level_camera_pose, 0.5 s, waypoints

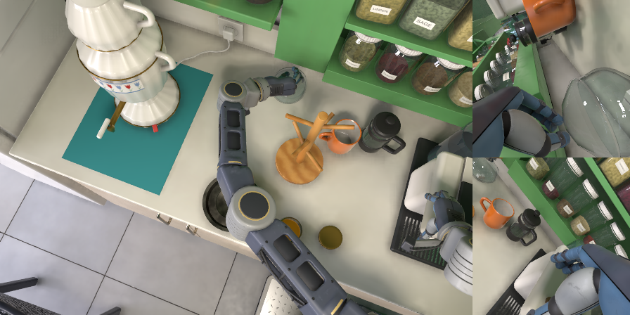R 402 817 118, 0 100 0, 36 0 93, 81, tips 13 -10 103, 18 89 104, 3 89 105, -11 90 102. L 154 975 548, 39 46 80, -92 20 33, 10, tips 12 -27 104, 16 -49 106, 3 -50 105, -10 -43 102. Camera 2065, 0 95 30, 100 0 0
R600704280500600500536500593081t500500500i500500500m500500500r500500500 L538744387539546580408520533010t500500500i500500500m500500500r500500500

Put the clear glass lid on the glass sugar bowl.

L538745387539546580408520533000t503482494i500516493m500505498r500501500
